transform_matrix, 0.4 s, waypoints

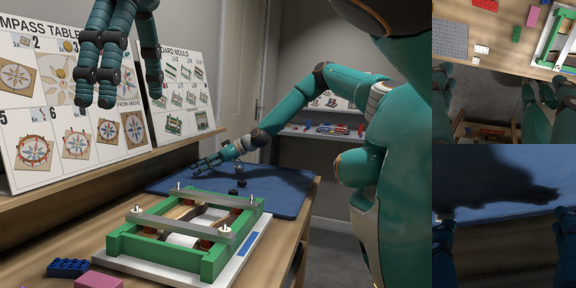R 580 -509 891, 83 -8 -55, 16 98 10, 126, tips 0 -75 146, 12 74 147, -12 75 147. L 470 337 1199, 0 0 -100, 0 -100 0, 126, tips 0 75 145, 12 -74 147, -12 -74 147. Base. Camera 298 702 1218, 19 -96 -19, -98 -20 5
right matrix: -0.536 0.164 0.828 0.580 0.174 0.981 -0.082 -0.509 -0.826 0.100 -0.555 0.891; gripper: 0.126; thumb: 0.000 -0.075 0.146; index: 0.012 0.074 0.147; middle: -0.012 0.075 0.147
left matrix: 1.000 0.003 0.001 0.470 0.003 -1.000 -0.001 0.337 0.001 0.001 -1.000 1.199; gripper: 0.126; thumb: 0.000 0.075 0.145; index: 0.012 -0.074 0.147; middle: -0.012 -0.074 0.147
base: 0.000 0.000 0.000

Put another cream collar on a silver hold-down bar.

right matrix: -0.537 0.166 0.827 0.558 0.183 0.980 -0.078 -0.500 -0.823 0.109 -0.557 0.889; middle: -0.012 0.074 0.147
